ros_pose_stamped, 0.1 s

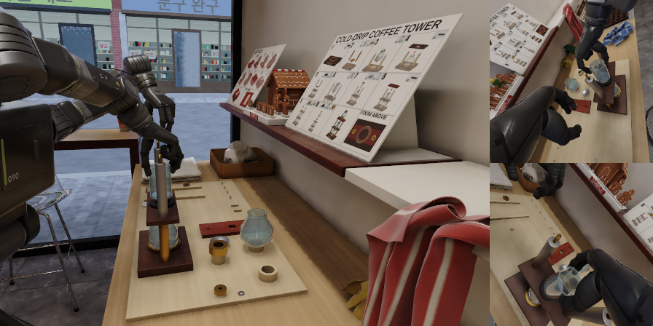R 416 62 1024, -1 -1 -100, 77 64 -2, 50, tips 15 11 124, 24 77 126, 6 75 126, -10 43 56, -22 42 51. L 361 253 1094, 0 0 -100, -82 57 0, 30, tips 15 -24 124, 24 -70 125, 6 -69 125, -10 -40 66, -21 -39 60. Base. Camera 642 -770 1281, 0 96 -27, 100 1 2
right_pose: {position: {x: 0.4162, y: 0.0624, z: 1.0244}, orientation: {x: -0.422, y: -0.906, z: 0.007, w: 0.004}}
right_gripper: {position: 0.0501}
right_thumb: {thumb_x: 0.0148, thumb_y: 0.0107, thumb_z: 0.1243}
right_index: {index_x: 0.0236, index_y: 0.0768, index_z: 0.1257}
right_middle: {middle_x: 0.0062, middle_y: 0.0749, middle_z: 0.1256}
right_ring: {ring_x: -0.0099, ring_y: 0.0428, ring_z: 0.0556}
right_little: {little_x: -0.0218, little_y: 0.0417, little_z: 0.0508}
left_pose: {position: {x: 0.3611, y: 0.2530, z: 1.0941}, orientation: {x: 0.463, y: -0.886, z: 0.001, w: 0.001}}
left_gripper: {position: 0.0303}
left_thumb: {thumb_x: 0.0152, thumb_y: -0.0242, thumb_z: 0.1240}
left_index: {index_x: 0.0242, index_y: -0.0698, index_z: 0.1252}
left_middle: {middle_x: 0.0063, middle_y: -0.0692, middle_z: 0.1248}
left_ring: {ring_x: -0.0096, ring_y: -0.0404, ring_z: 0.0659}
left_little: {little_x: -0.0215, little_y: -0.0394, little_z: 0.0596}
base: {forward: 0.0000, left: 0.0000, turn_left: 0.000}

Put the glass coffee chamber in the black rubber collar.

right_pose: {position: {x: 0.4162, y: 0.0624, z: 1.0123}, orientation: {x: -0.422, y: -0.907, z: 0.006, w: 0.004}}
right_gripper: {position: 0.0353}
right_thumb: {thumb_x: 0.0162, thumb_y: 0.0298, thumb_z: 0.1222}
right_index: {index_x: 0.0226, index_y: 0.0676, index_z: 0.1245}
right_middle: {middle_x: 0.0061, middle_y: 0.0649, middle_z: 0.1234}
right_ring: {ring_x: -0.0100, ring_y: 0.0430, ring_z: 0.0552}
right_little: {little_x: -0.0214, little_y: 0.0417, little_z: 0.0509}
left_pose: {position: {x: 0.3611, y: 0.2529, z: 1.0942}, orientation: {x: 0.463, y: -0.886, z: 0.001, w: 0.001}}
left_gripper: {position: 0.0306}
left_thumb: {thumb_x: 0.0151, thumb_y: -0.0242, thumb_z: 0.1240}
left_index: {index_x: 0.0242, index_y: -0.0697, index_z: 0.1252}
left_middle: {middle_x: 0.0063, middle_y: -0.0692, middle_z: 0.1249}
left_ring: {ring_x: -0.0096, ring_y: -0.0404, ring_z: 0.0660}
left_little: {little_x: -0.0213, little_y: -0.0395, little_z: 0.0596}
base: {forward: 0.0000, left: -0.0001, turn_left: 0.000}
